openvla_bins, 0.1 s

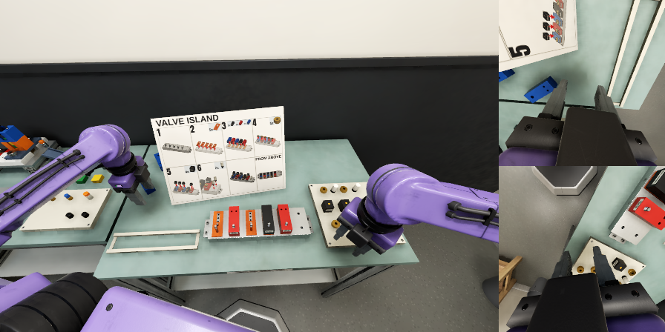R 235 179 451, 0 66 75, -66 -57 50, 39. L -326 85 593, 1 66 75, -4 75 -66, 50. Base. Head 14 49. Camera 607, 0 -66 -75

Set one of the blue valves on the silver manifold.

128 128 128 128 128 128 105 120 122 135 127 137 138 136 128 128 128 128 128
